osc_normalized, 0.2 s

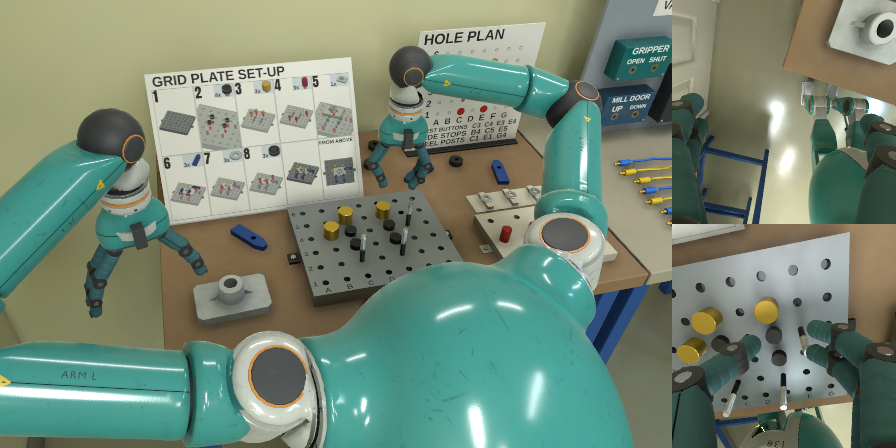R 459 -212 121, 0 -1 -100, -37 -93 1, 38, tips 0 -28 146, 12 27 147, -12 27 147. L 339 298 189, 0 1 -100, 0 -100 -1, 126, tips 0 75 145, 12 -74 147, -12 -74 147. Base. Camera -269 360 787, 65 -39 -65, -49 -87 3

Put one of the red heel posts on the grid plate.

[-0.172, -0.189, 0.109, 0.008, 0.008, 0.038, 0.39, 0.000, 0.000, 0.000, 0.000, 0.000, 0.000, 0.000, 0.000, 0.000, 0.000, 0.000, 0.000, 0.000, 0.000, 0.000, -1.00, 0.000, 0.000, 0.000, 0.000, 0.000, 0.000, 0.000, 0.000, 0.000, 0.000, 0.000, 0.000]
